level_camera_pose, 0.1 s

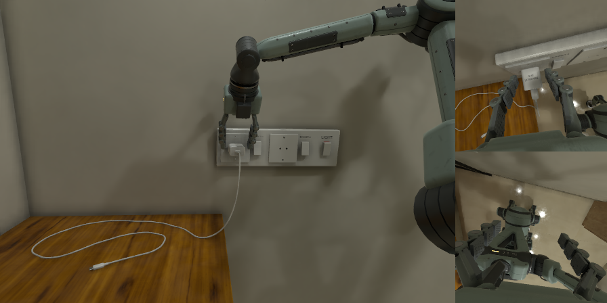R 574 -62 583, 0 100 0, 100 0 8, 116. L 27 103 665, -4 82 57, 100 0 7, 60. Camera 335, 0 19 98, 100 -2 0
R643485396500600500600500508116 L507526416496582557600500507060

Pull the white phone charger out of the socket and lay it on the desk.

L507528417496582557600500507060
